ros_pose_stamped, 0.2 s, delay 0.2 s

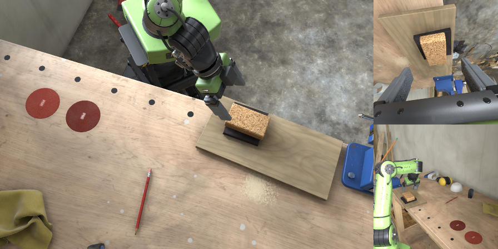R 459 -3 144, 39 35 -85, -66 75 0, 94. Camera 746 -273 923, -33 17 -93, 45 90 0
pose: {position: {x: 0.4590, y: -0.0033, z: 0.1438}, orientation: {x: -0.342, y: 0.899, z: 0.098, w: 0.257}}
gripper: {position: 0.0936}

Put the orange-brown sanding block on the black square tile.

pose: {position: {x: 0.4441, y: -0.0171, z: 0.1877}, orientation: {x: -0.341, y: 0.899, z: 0.098, w: 0.257}}
